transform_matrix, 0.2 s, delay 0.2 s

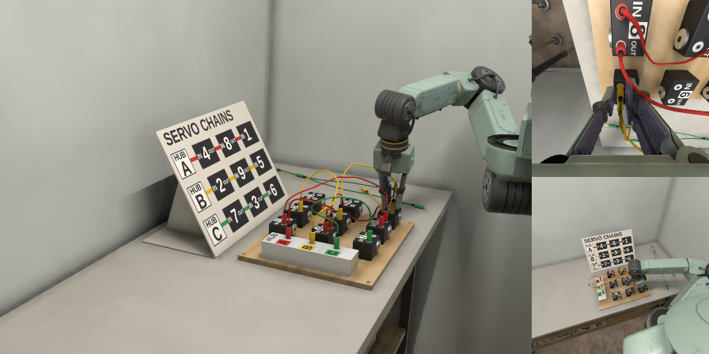R 490 -28 87, -1 -25 -97, 100 0 -1, 16. Base. Camera 175 1448 604, 38 -87 -30, -91 -41 3
matrix: -0.002 1.000 -0.006 0.490 0.968 0.000 -0.252 -0.028 -0.252 -0.006 -0.968 0.087; gripper: 0.016
base: 0.000 0.000 0.000

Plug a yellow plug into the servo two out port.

matrix: -0.002 1.000 -0.006 0.487 0.968 0.001 -0.253 -0.028 -0.253 -0.006 -0.968 0.089; gripper: 0.022
